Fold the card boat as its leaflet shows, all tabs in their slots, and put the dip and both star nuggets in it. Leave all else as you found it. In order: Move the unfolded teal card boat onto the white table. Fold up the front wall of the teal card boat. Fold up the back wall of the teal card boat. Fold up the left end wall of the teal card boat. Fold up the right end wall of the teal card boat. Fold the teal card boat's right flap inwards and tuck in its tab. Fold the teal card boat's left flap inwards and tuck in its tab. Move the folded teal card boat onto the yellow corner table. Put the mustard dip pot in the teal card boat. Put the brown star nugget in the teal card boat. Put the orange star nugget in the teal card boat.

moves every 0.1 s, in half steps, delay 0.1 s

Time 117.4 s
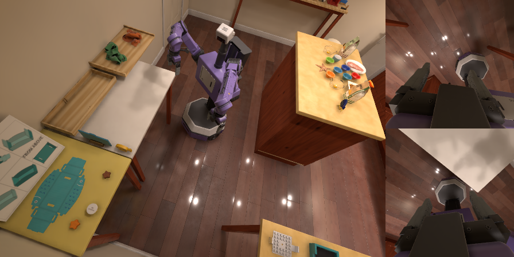C560 R493719491500600501449499586094e501693567 L561732387498600501449498586094e587681467

hold
R500498500 L500498500
R500492500e500492500 L500492500e500492500
R500482500e500482500 L500482500e500482500
R500472500e500472500 L500472500e500470500
R502462501e500462500 L500462500e500462500
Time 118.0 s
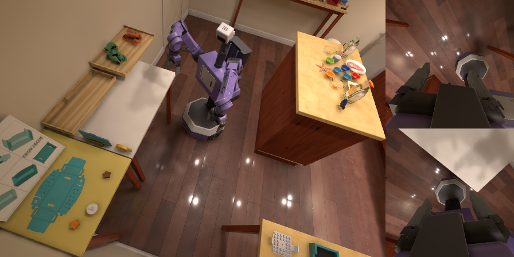C560 R493718491500600501449499586094e501692567 L561730387498600502449498586094e588680467

R500454500e500454500 L500452500e500454500
R500444500e503446500 L500444500e500448500
R500434500e504442498 L502436501e503444500
R502432501e503442500 L502434501e503442500
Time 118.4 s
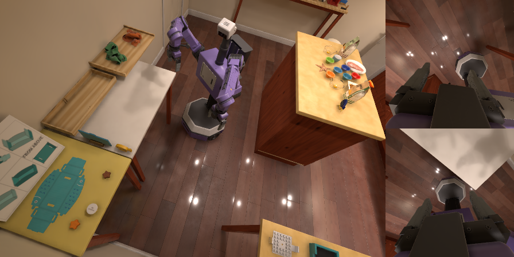C560 R493710491500600501449499586094e501685567 L561722387498600501449498586094e588673467

R502434501e500442500 L500434500e501442498
R500440500e500442500 L500440500e500442500
R498440499e500442500 L500440500e500442500
R498442499e500442500 L500442500e500442500
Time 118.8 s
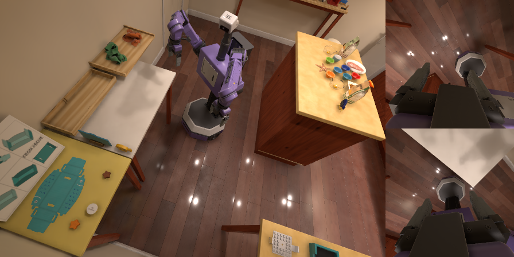C560 R493699491500600501449500586094e502675567 L561712387498600501449498586094e588663467

R500440500e500442500 L500440500e500442500
R500442500e502442501 L500442500e500442500
R499442502e502442501 L500442500e500442500
R499440502e502442501 L500440500e500442500
